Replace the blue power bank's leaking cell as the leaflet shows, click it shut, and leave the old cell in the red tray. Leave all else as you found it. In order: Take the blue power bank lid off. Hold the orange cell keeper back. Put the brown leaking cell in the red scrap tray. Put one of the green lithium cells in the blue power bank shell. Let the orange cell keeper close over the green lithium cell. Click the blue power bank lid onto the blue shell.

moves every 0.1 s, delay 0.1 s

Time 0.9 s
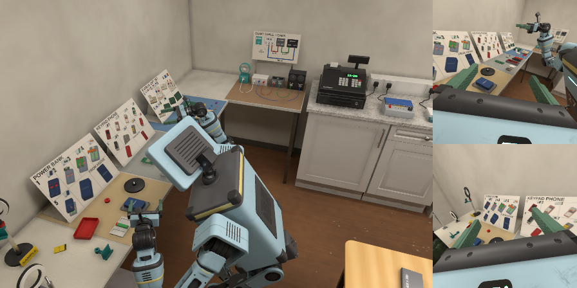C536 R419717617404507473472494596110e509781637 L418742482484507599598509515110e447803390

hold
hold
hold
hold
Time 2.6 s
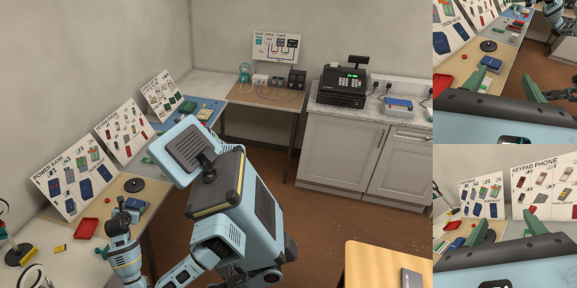C536 R405753614402520497498503600076e517790634 L400758487502549587599511492076e429788396

R487521473498504490500e482463515 L484514499488503501500
R490515475498503491500 L486511499490502500500
R493510478499503491500e477475508 L488509499491502500500
R495508480499502492500e472489500 L489508499492502501500
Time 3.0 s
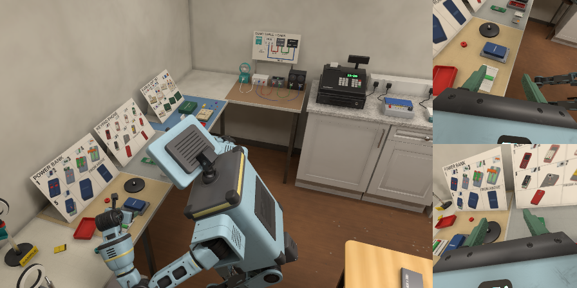C536 R399763602406534503505506600076e508778639 L393765487506563577598509485076e424782400

R495509480499502492500e467506494 L490509500493502501500
R493510474498502490500e454516487 L488511500491503500500
R491511465498502487500 L483513499488503500500
R490513457498503485500 L479516498486504501500
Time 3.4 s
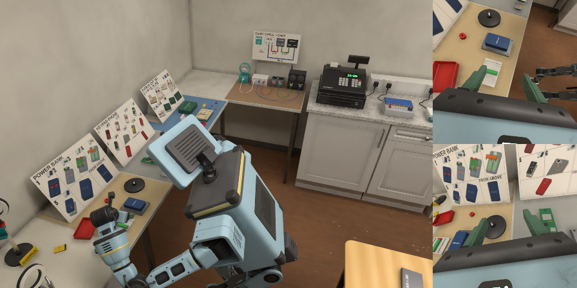C536 R397766593412546506510507599076e493778637 L388769487509572568598507480076e421778404

R489513452498504483500 L478518498485505501500e489478514
R489513448498504482500e433490464 L478518498485505501500e490475513
R490513447498504481500e442475468 L481514498487503501500e492476511
R490513449498504481500e450469467 L486510498490502501500e493481509
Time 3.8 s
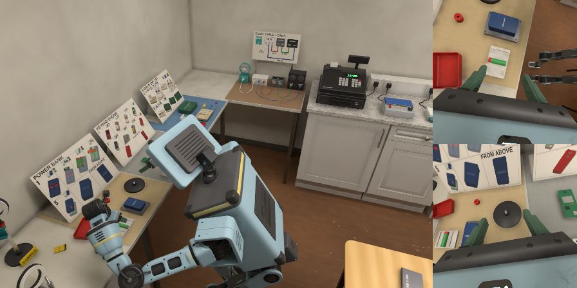C536 R392772572426567508517506598076e463780622 L378776486513585550596502472076e416769411

R490513448498504481500e455468465 L491506499493502501500e497488506
R491513448497505482500e461467463 L495504499e498494504
R491513450497505483500e467469462
R492514454498504484500e474469466
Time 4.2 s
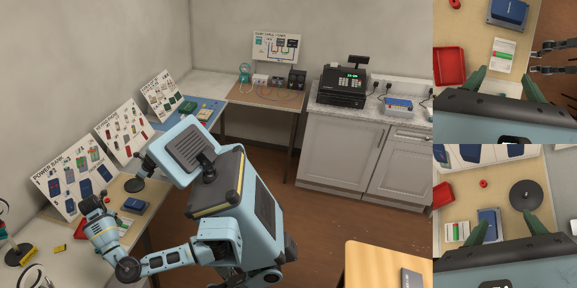C536 R388778550449585511525503597076e443766607 L374779486513590540595500469076e414763414

R494517465498503487500e483476474
R496518478498502492500e491485484
R498515489e497491495 L500500501
R499509497499500499500e500494501
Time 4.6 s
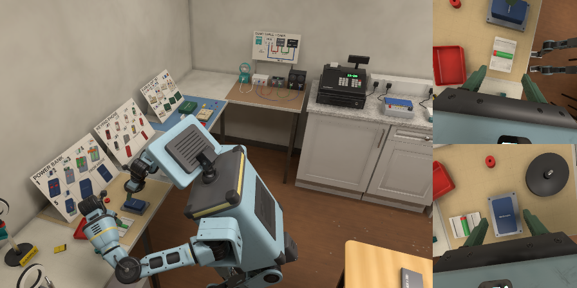C536 R385785534467594511531500595076e435756595 L374779485513590541595500469076e414763413

hold
hold
R500501500
hold
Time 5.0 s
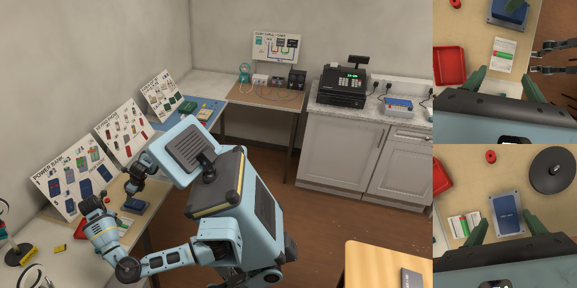C536 R385788533468594511531500595076e435754595 L374779486513590541595500469076e414764414

hold
hold
R500502500e501497502
R500506500e501495502
R500514501e502497504
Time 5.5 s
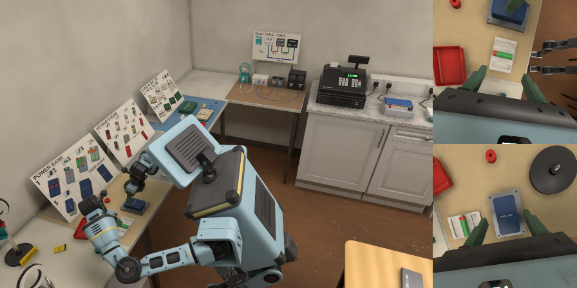C536 R385788533468594510531500595076e435754595 L374780486513590541595500469076e414764413

R501522501e502504504 L500500500
R501524500500501500500
R500521500
R500514500
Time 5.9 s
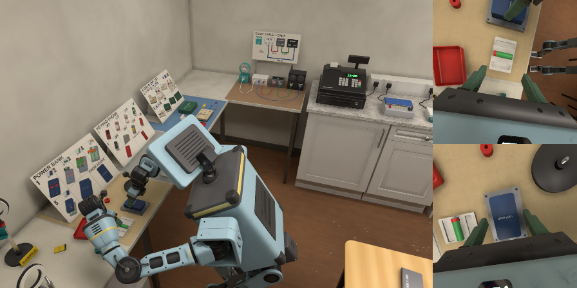C536 R385796534468594511532500595076e436755596 L374780486513590541595500469076e414764413

R500508500
R500504500
hold
hold
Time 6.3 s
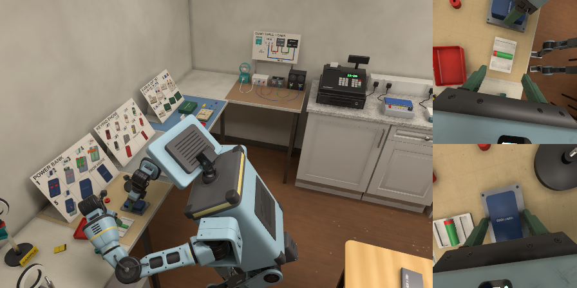C536 R385801533468594511532500595076e436758596 L374779486513590541595500469076e414763413

R500500500500500500472
hold
hold
hold
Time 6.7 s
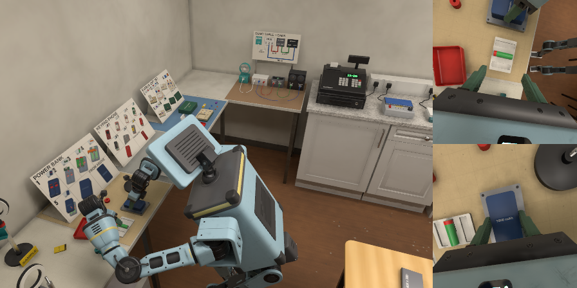C536 R385801534468594511532500595058e436758596 L374779486513590541595500469076e414763413

hold
hold
R500499500500498500500
R500499500500496500500
R500499500500495500500
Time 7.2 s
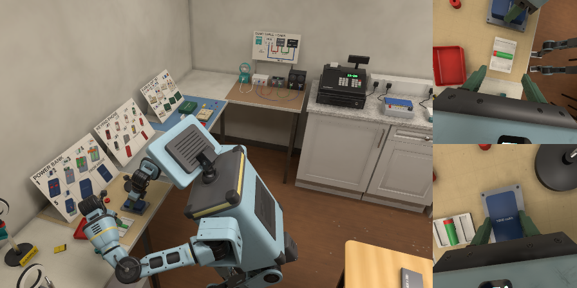C536 R385801534468594511531500595057e436758597 L374779486513590541595500469076e414763413

R500500500500496500500
R500499500500498500500
R501498500500500500500
R500498500500502500500
R500498500500502500500
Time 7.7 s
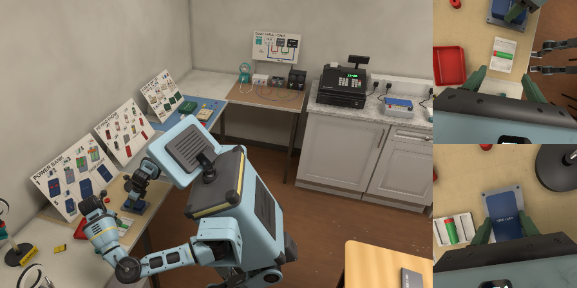C536 R385800533467594510530500595057e436758597 L374779486513590541595500469076e414763413

hold
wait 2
R500497500
R500493500
R500489500
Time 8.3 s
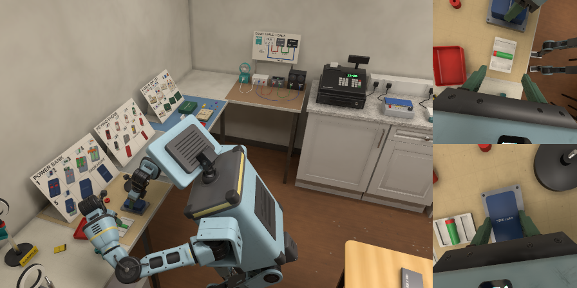C536 R385800534468594511531500595057e436757597 L374779486513590541595500469076e414763413

R501486501
R503482504
R507480510
R515487522500501500500
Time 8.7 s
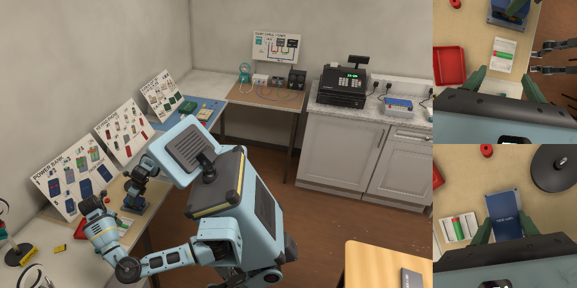C536 R386794534468594511531500595057e436754597 L374779486513590541595500469076e414763413

R523495532
R526500538
R526504538
R521516530
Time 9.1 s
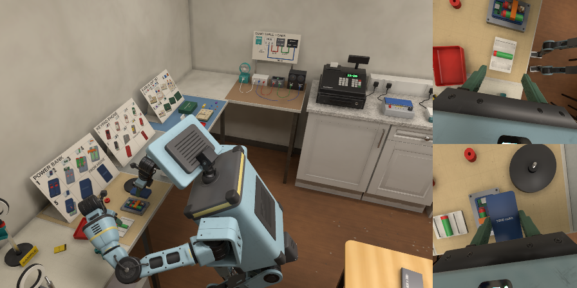C536 R393790545467594511532500595057e444754609 L374779486513590541595500469076e414763413

R515528520e520511521
R507530510
R503525503
R500517500
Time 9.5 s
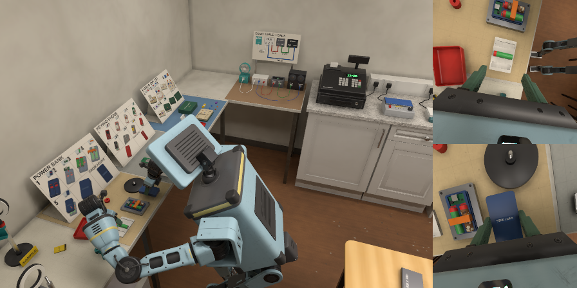C536 R401799556468594511532500595057e452758619 L374779486513590541595500469076e414763413

R500510500500500500517
R500505500
hold
hold
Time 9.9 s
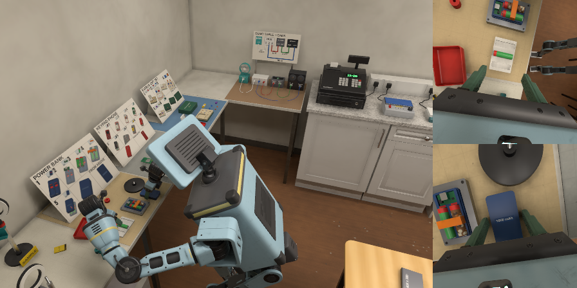C536 R401805556468594511532500595074e453761619 L374779486513590541595500469076e414763413

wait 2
R500497500
R500493500
R500483499
R499474497
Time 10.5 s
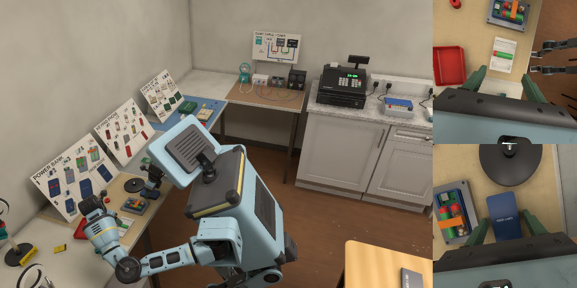C536 R401803557468594511532500595074e453760619 L374779486513590541595500469076e414763413

R492471485
R484475471
R479485461e470488464
R478495457
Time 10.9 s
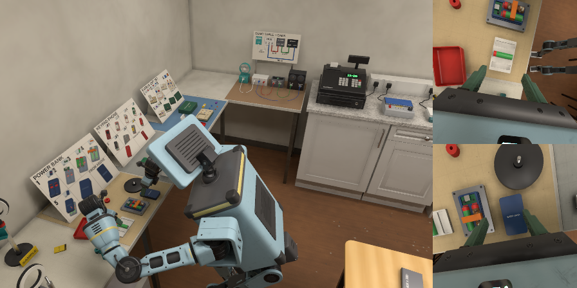C536 R398792550468594511532500595074e447755613 L374779486513590541595500469076e414763414

R481502462
R485504471
R491505484
R496505494
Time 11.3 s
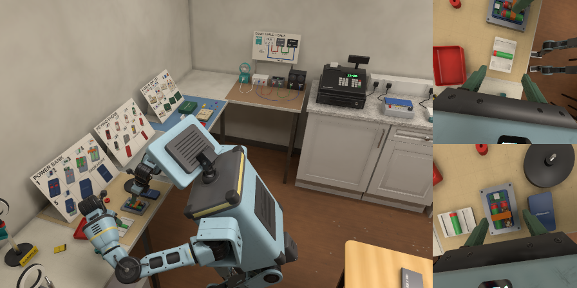C536 R390791535468594511532500595074e437753598 L374779485513590541595500469076e414763414

hold
R500502500
hold
hold
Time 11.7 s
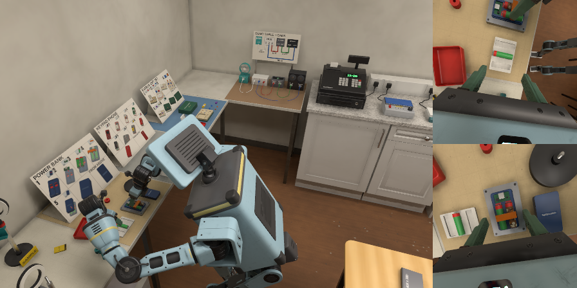C536 R389793532468594511532500595074e436754596 L374779486513590541595500469076e414763414

R500502501
R500506501500499500500
R501514500
R501519500500499500500
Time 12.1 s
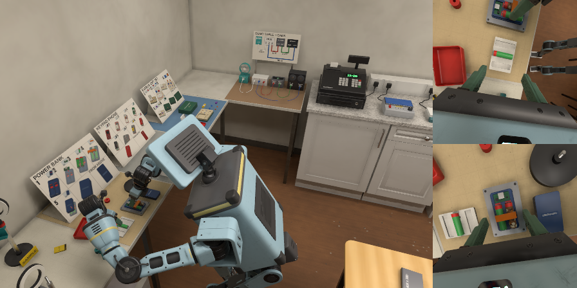C536 R389794532468594511531500595074e436755597 L374779486513590541595500469076e414763413

R500515500
R500509500
hold
hold
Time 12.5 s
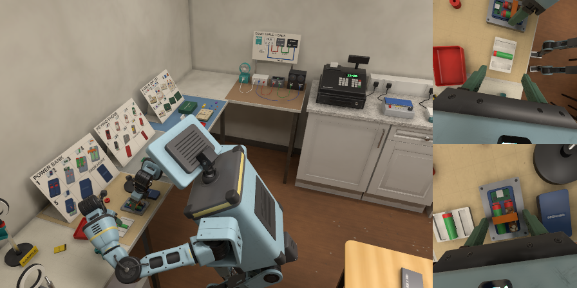C536 R389801532468594510531500595074e436758597 L374779486513590541595500469076e414763413

R500500500500500500470
hold
hold
hold
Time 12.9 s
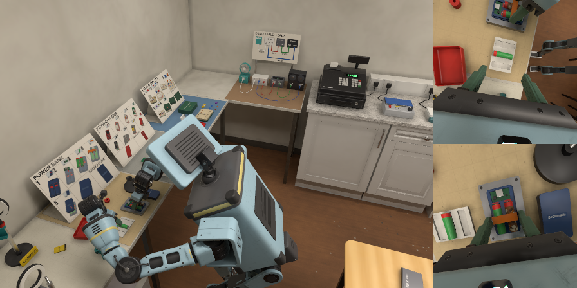C536 R389801532468594510531500595052e436759597 L374779486513590541595500469076e414763413

hold
hold
R500498500 L500500500500500500494
R500493500
R500483500
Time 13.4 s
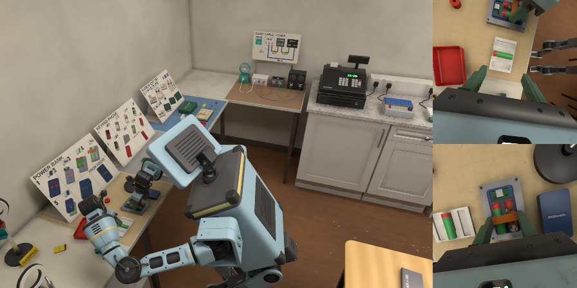C536 R389801532468594510531500595051e436758597 L374779486513590541595500469070e414763413

R501474502
R504468512 L501500502
R508468525 L502501506499500500500
R513479538 L505502515
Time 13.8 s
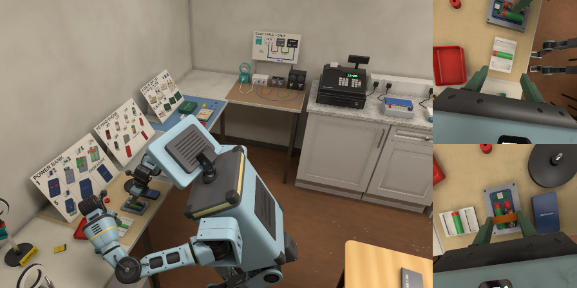C536 R390790534468594510531500595051e437753598 L374779486513590541595500469070e414763414

R516492548e527496539 L507502524
R518498553e534499543 L511504535499500501500
R518499552e538500542 L513505543498500501500
R518499552 L515505547498500501500
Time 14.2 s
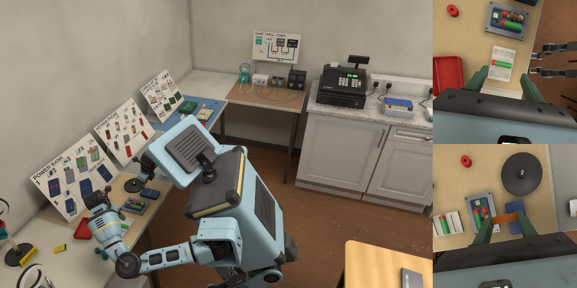C536 R396785554467594510530500595051e448751615 L377781496513591539595500469070e413764420

R517499550 L515505547498500501500
R515499543 L515505547
R512499534 L515505548499500500500
R507499521 L515508547498499501500
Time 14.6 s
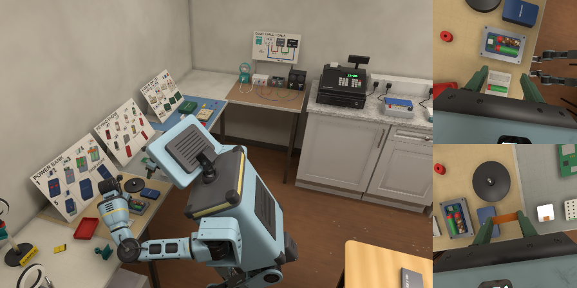C536 R403784575467594510530500595051e465752629 L383783516512592536595500469070e412763435

R503500510 L514511543
R501500503 L510516531499500501500
L506519518
R500500500 L502515508
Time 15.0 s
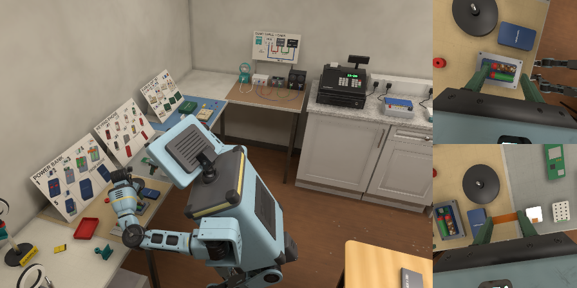C536 R405784581467594510530500595051e470752633 L388788534511593534595500470070e413762450

L500508502
hold
hold
L500500500
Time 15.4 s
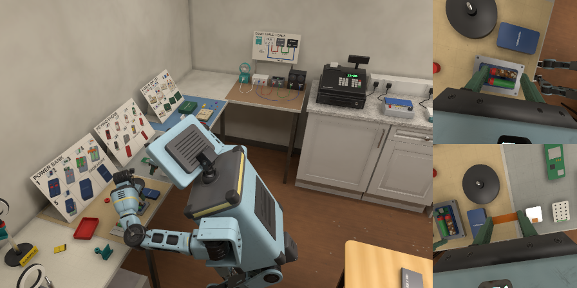C536 R405784581467594510531500595051e471752633 L389792537511593534595500470070e414764451

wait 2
L501503500
L501506500
L501513499
L501518499
L501515500
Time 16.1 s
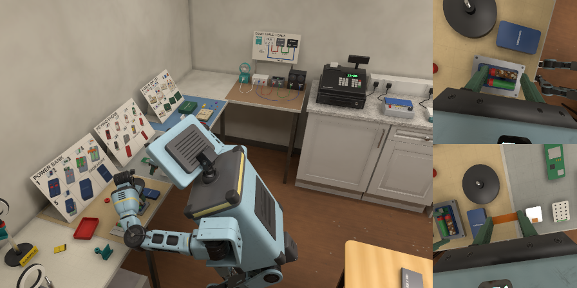C536 R405784581467594510531500595051e471752633 L389795537511593534595500470070e414766451

L500508500
L500504500
hold
hold
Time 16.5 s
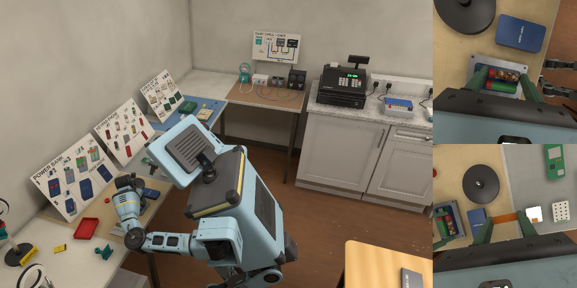C536 R405784581467594510531500595051e471752633 L389800536511593534595500470070e414768450

L500500500500500500487
hold
hold
hold
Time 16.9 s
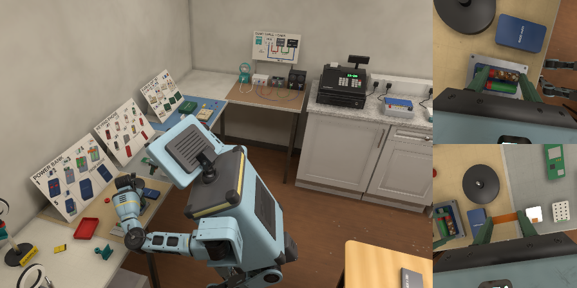C536 R405784581467594510531500595051e471752633 L389800536511593534595500470064e414768450

L500500500500500500492
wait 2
L500497500
L500493500
L500483500
L499474499500499500500
L492469494500494500500
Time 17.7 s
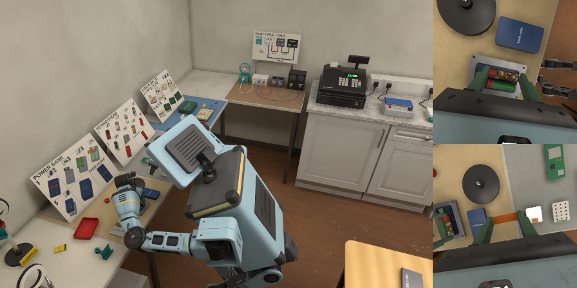C536 R405784581468594510531500595051e471752633 L390796536511593534595500470063e414767450

L484472489500489500500
L476483484501485500500
L472494482501482500500
L471500480501481500500
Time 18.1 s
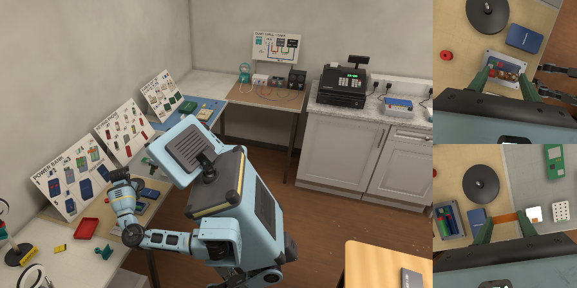C536 R405784581467594510531500595051e471752633 L385786533507593535598500481063e412760448

L471500480501481501500
L472500480501481501500
L472500480501481501500
L471500480501481501500
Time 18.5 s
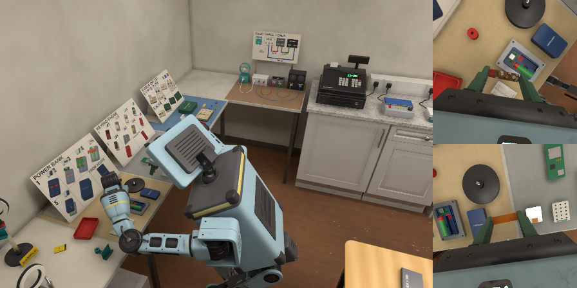C536 R405784581467594510531500595051e471752633 L371785523494593537599501513063e412760441

L471500479501481501500
L472500480501481500500
L471500479500480500500
L471499479500481501500
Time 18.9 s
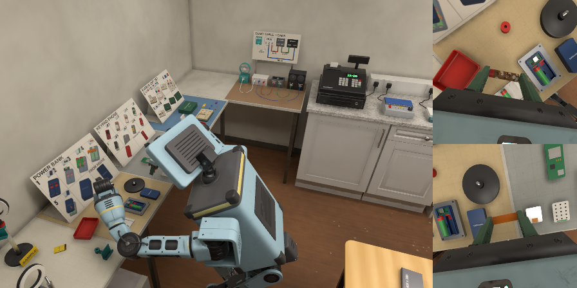C536 R405784581467594510531500595051e471752633 L358785514484592535591500541063e411759437

L472499480501481501500
L472500479501481501500
L472500479501481501500
L472500479501481501500
